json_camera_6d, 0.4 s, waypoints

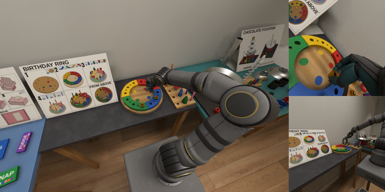R 35 -43 721, 1 63 78, -39 -71 58, 16, tips 13 25 104, 17 54 105, 3 55 105. Base. Camera 616, 0 -63 -78
{"arm": {"position": [0.035, -0.043, 0.721], "rotation": [-0.920, 0.309, -0.241, -0.392, -0.715, 0.580], "gripper": 0.016, "thumb": [0.013, 0.025, 0.104], "index": [0.017, 0.054, 0.105], "middle": [0.003, 0.055, 0.105]}, "base": [0.000, 0.000, 0.000]}

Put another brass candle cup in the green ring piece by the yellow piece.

{"arm": {"position": [-0.063, -0.018, 0.700], "rotation": [-0.892, 0.350, -0.286, -0.451, -0.692, 0.564], "gripper": 0.002, "thumb": [0.014, 0.037, 0.100], "index": [0.017, 0.048, 0.103], "middle": [0.004, 0.049, 0.103]}, "base": [0.000, 0.000, 0.000]}
